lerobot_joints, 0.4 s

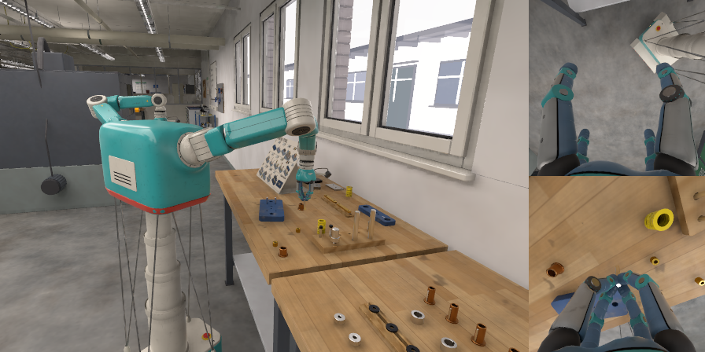R joints 103 86 -120 107 -76 61 51, 416 -432 116, 0 0 -100, -94 35 0, 2, tips 0 -6 124, 9 0 123, 0 9 124, -7 0 123. L joints 67 109 -46 129 -63 94 -48, 290 400 278, 0 0 -100, 0 -100 0, 126, tips 0 73 123, 73 0 123, 0 -73 123, -73 0 123. Torso joints 502. Base. Camera -614 -1068 529, 74 62 -26, 64 -77 1
{"right_j1.pos": 103.0, "right_j2.pos": 86.0, "right_j3.pos": -119.9, "right_j4.pos": 106.7, "right_j5.pos": -75.5, "right_j6.pos": 61.2, "right_j7.pos": 51.2, "right_grip.pos": 2, "right_thumb_x.pos": 0.0, "right_thumb_y.pos": -6.0, "right_thumb_z.pos": 123.5, "right_index_x.pos": 9.2, "right_index_y.pos": 0.0, "right_index_z.pos": 122.7, "right_middle_x.pos": 0.0, "right_middle_y.pos": 9.4, "right_middle_z.pos": 124.3, "right_ring_x.pos": -6.6, "right_ring_y.pos": 0.0, "right_ring_z.pos": 122.8, "left_j1.pos": 67.2, "left_j2.pos": 108.9, "left_j3.pos": -45.8, "left_j4.pos": 129.3, "left_j5.pos": -62.7, "left_j6.pos": 94.3, "left_j7.pos": -47.8, "left_grip.pos": 100, "left_thumb_x.pos": 0.0, "left_thumb_y.pos": 72.7, "left_thumb_z.pos": 123.1, "left_index_x.pos": 72.8, "left_index_y.pos": 0.0, "left_index_z.pos": 123.1, "left_middle_x.pos": 0.0, "left_middle_y.pos": -72.8, "left_middle_z.pos": 123.1, "left_ring_x.pos": -72.8, "left_ring_y.pos": 0.0, "left_ring_z.pos": 123.1, "t1.pos": 501.7, "forward.pos": 0.0, "left.pos": 0.0, "turn_left.pos": 0.0}

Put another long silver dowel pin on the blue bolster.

{"right_j1.pos": 106.2, "right_j2.pos": 77.2, "right_j3.pos": -118.0, "right_j4.pos": 115.6, "right_j5.pos": -77.8, "right_j6.pos": 60.1, "right_j7.pos": 52.2, "right_grip.pos": 0, "right_thumb_x.pos": 0.0, "right_thumb_y.pos": 6.8, "right_thumb_z.pos": 116.0, "right_index_x.pos": -7.7, "right_index_y.pos": 1.0, "right_index_z.pos": 112.7, "right_middle_x.pos": 1.0, "right_middle_y.pos": -10.6, "right_middle_z.pos": 112.3, "right_ring_x.pos": 8.5, "right_ring_y.pos": 1.0, "right_ring_z.pos": 113.7, "left_j1.pos": 67.3, "left_j2.pos": 108.9, "left_j3.pos": -45.7, "left_j4.pos": 129.3, "left_j5.pos": -62.6, "left_j6.pos": 94.3, "left_j7.pos": -47.7, "left_grip.pos": 100, "left_thumb_x.pos": 0.0, "left_thumb_y.pos": 72.7, "left_thumb_z.pos": 123.1, "left_index_x.pos": 72.8, "left_index_y.pos": 0.0, "left_index_z.pos": 123.1, "left_middle_x.pos": 0.0, "left_middle_y.pos": -72.8, "left_middle_z.pos": 123.1, "left_ring_x.pos": -72.8, "left_ring_y.pos": 0.0, "left_ring_z.pos": 123.1, "t1.pos": 501.3, "forward.pos": 0.0, "left.pos": 0.0, "turn_left.pos": 0.0}
